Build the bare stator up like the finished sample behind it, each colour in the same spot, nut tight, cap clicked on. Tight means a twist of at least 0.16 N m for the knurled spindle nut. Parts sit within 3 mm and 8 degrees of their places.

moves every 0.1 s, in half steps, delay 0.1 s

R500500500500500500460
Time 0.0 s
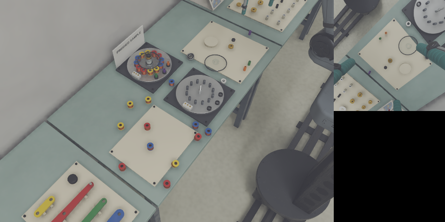C557 R586710514499600500439500421128e623632469

R495504491500500500460
R489508476500502500460
R478518459500504500460
R470530442500506500460
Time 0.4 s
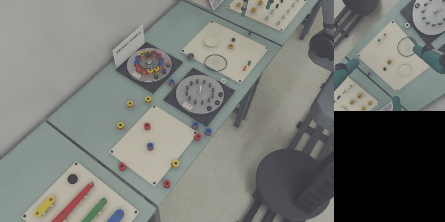C557 R584711511499600500438500422112e623632467

R465544429500506500460
R460552422500504500460
R459554418500504500460
R459556418500506500465
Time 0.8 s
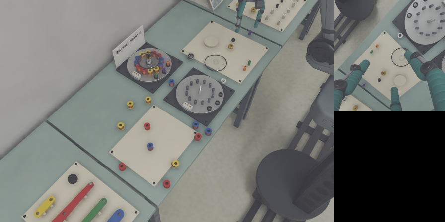C557 R576721495500600500435500424076e619631459

R459556418
R459556418500504500500
R459558418500506500500
R459560418
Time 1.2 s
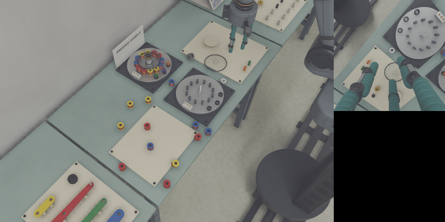C557 R567734477500600500432501427046e611632451

R459560418500504503500
R459558418500506503500
R460558420500506500500
R460558420500504500500
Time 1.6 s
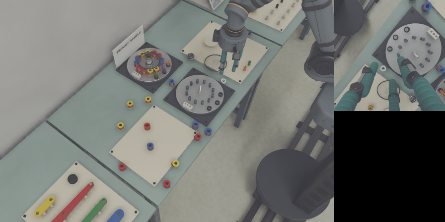C557 R558748459500600500429500430046e601635443

R457558419500504503500
R457558419500504503500
R458560421498504501500
R457560419498504501500
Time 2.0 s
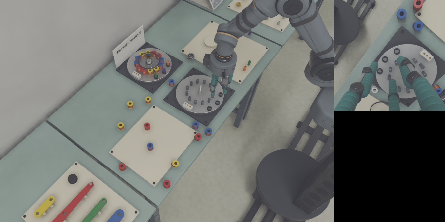C557 R549761441501600500426501432046e588642434

R457558419500504503500
R459558418501506502500
R459558418501506502500
R458556421500504503500
